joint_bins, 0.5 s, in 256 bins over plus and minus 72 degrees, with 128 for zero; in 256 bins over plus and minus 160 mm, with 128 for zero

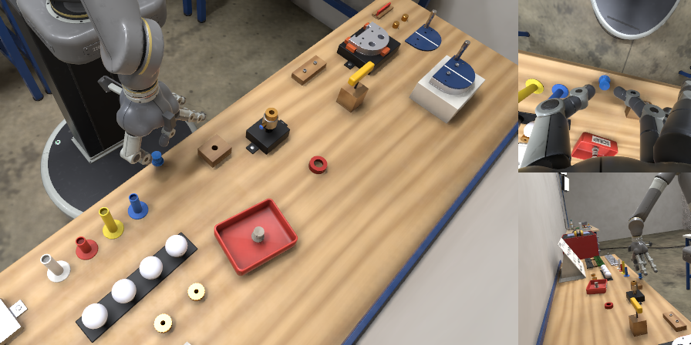R joints 37 13 28 132 -21 43 -118, 436 -68 71, 0 0 -100, -26 97 0, 32, tips 0 -29 176, 30 125 157, 0 26 178, -30 119 162. Torso joints 681. Camera 904 -278 809, -33 40 -86, 66 75 9

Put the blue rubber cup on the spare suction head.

128 129 128 128 128 127 129 53 128 128 128 128 128 128 128 128 128 128 131 126 128
